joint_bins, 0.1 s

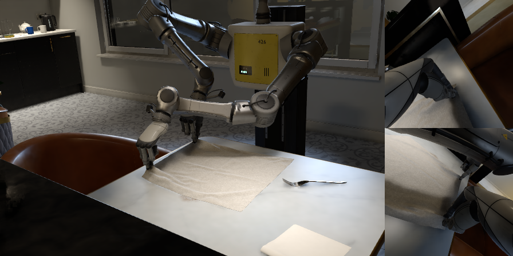R joints 111 33 -117 120 -130 59 -56, 517 -46 37, 1 0 -100, 100 7 1, 0, tips 17 41 134, 21 54 135, 7 48 68, -11 46 60. L joints 61 9 -49 68 19 -81 61, 784 -28 37, 1 0 -100, -100 -7 -1, 0, tips 17 -42 136, 18 -57 136, 7 -47 71, -11 -45 62. Torso joints 601. Camera 1631 878 588, -72 -61 -33, -62 78 -6

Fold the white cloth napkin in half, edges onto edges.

131 130 129 128 131 127 126 0 128 128 128 128 128 128 128 128 128 128 128 128 130 128 129 129 129 126 127 0 128 128 128 128 128 128 128 127 127 128 127 127 128
